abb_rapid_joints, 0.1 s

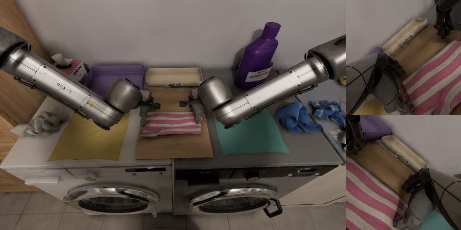R joints 92 49 -116 125 31 -61 116, 594 -88 40, 1 0 -100, 100 9 1, 71, tips 11 7 134, 25 95 135, 7 95 135, -11 95 131. L joints 99 50 -125 128 28 -57 122, 580 103 44, 1 0 -100, -99 10 -1, 72, tips 11 -7 134, 25 -94 136, 7 -95 135, -11 -95 131. Torso joints 706. Base. Head 0 49. Camera 134 0 552, 66 0 -76, 0 -100 0
T_ROB_R: MoveAbsJ [92.4,49.2,-115.7,124.8,31.1,-60.9,115.8], vmax, fine, tool0;
T_ROB_R: g_MoveTo 71.3;
T_ROB_R: Set_thumb [11.5,7.1,133.9];
T_ROB_R: Set_index [24.7,94.6,135.2];
T_ROB_R: Set_middle [6.5,94.6,135.2];
T_ROB_R: Set_ring [-11.2,95.3,131.5];
T_ROB_L: MoveAbsJ [98.8,49.9,-124.6,127.6,27.5,-56.5,122.5], vmax, fine, tool0;
T_ROB_L: g_MoveTo 71.6;
T_ROB_L: Set_thumb [11.4,-6.8,134.1];
T_ROB_L: Set_index [24.7,-94.4,135.6];
T_ROB_L: Set_middle [6.5,-94.7,135.4];
T_ROB_L: Set_ring [-11.2,-95.2,131.2];
Set_torso [706.3];
Set_base [0.0,0.0,0.0];
Set_head [0.0,48.8];

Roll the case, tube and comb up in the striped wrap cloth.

T_ROB_R: MoveAbsJ [91.7,49.0,-115.8,124.3,30.3,-60.5,115.5], vmax, fine, tool0;
T_ROB_R: g_MoveTo 71.4;
T_ROB_R: Set_thumb [11.3,6.9,133.9];
T_ROB_R: Set_index [24.6,94.9,135.2];
T_ROB_R: Set_middle [6.6,94.3,135.2];
T_ROB_R: Set_ring [-11.3,95.0,131.5];
T_ROB_L: MoveAbsJ [98.2,49.7,-124.6,127.3,27.1,-56.7,122.6], vmax, fine, tool0;
T_ROB_L: g_MoveTo 71.9;
T_ROB_L: Set_thumb [11.5,-6.7,134.1];
T_ROB_L: Set_index [24.7,-94.9,135.6];
T_ROB_L: Set_middle [6.5,-94.5,135.3];
T_ROB_L: Set_ring [-11.3,-95.7,131.2];
